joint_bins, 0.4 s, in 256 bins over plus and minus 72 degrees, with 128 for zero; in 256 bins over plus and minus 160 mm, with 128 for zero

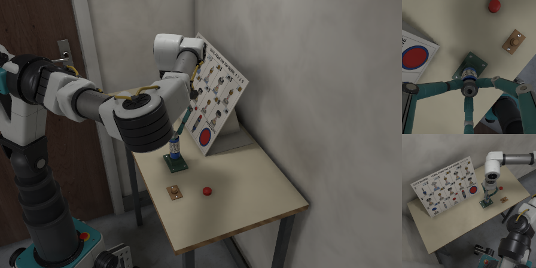R joints 60 113 -51 130 -77 87 53, 267 -413 125, 0 -1 -100, -86 52 -1, 22, tips 0 -17 199, 16 9 200, -16 9 200. Torso joints 302. Base. Camera -523 -985 875, 68 40 -61, 51 -86 0

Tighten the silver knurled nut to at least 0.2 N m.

121 131 132 127 130 124 188 11 128 128 128 128 127 128 128 128 128 128 128 128 128
